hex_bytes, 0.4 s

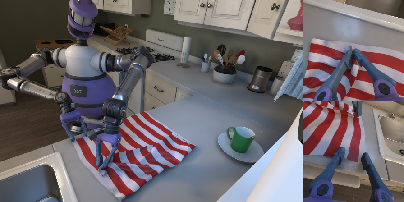R -297 538 597, 56 47 -68, -77 0 -63, 45. L -147 519 430, -16 87 -47, -95 0 33, 2. Camera 1471, 3 49 87, 100 -7 0

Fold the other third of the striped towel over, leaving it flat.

8007FF8008008008008B97668748A1752796914DA2
